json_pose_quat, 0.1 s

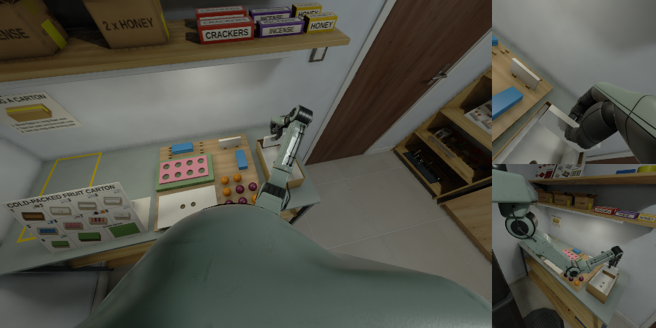R 673 -298 196, -1 0 -100, 99 10 -1, 12, tips 20 40 149, 27 71 150, 6 71 150, -16 69 146. Base. Head -12 57. Camera 98 -15 871, 53 -11 -84, -20 -98 0
{"arm": {"position": [0.673, -0.298, 0.196], "rotation": [0.003, -0.670, -0.742, 0.001], "gripper": 0.012, "thumb": [0.020, 0.040, 0.149], "index": [0.027, 0.071, 0.150], "middle": [0.006, 0.071, 0.150], "ring": [-0.016, 0.069, 0.146]}, "base": [0.000, 0.000, 0.000], "head": [-0.203, 1.000]}

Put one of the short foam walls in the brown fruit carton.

{"arm": {"position": [0.673, -0.298, 0.184], "rotation": [0.003, -0.670, -0.742, 0.002], "gripper": 0.000, "thumb": [0.019, 0.045, 0.148], "index": [0.027, 0.068, 0.149], "middle": [0.006, 0.069, 0.149], "ring": [-0.016, 0.068, 0.145]}, "head": [-0.205, 0.999]}
